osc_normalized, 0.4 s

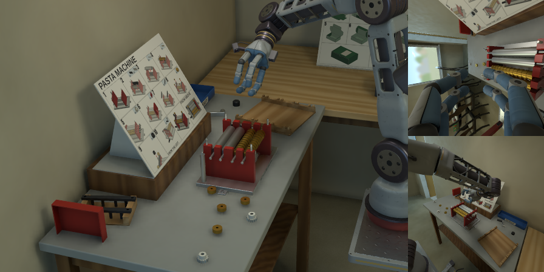R 767 8 251, 14 83 -54, 1 -55 -84, 27, tips 18 -21 146, 18 21 146, -18 21 147, -18 -21 147. Base. Camera 256 1614 976, 33 -82 -46, -94 -35 -5

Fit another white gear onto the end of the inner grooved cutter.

[-0.136, 0.382, -0.095, -0.238, -0.262, 0.255, 0.58, 0.000, 0.000, 0.000, 0.000, 0.000, 0.000, 0.000, 0.000, 0.000, 0.000, 0.000, 0.000, 0.000, 0.000, 0.000]
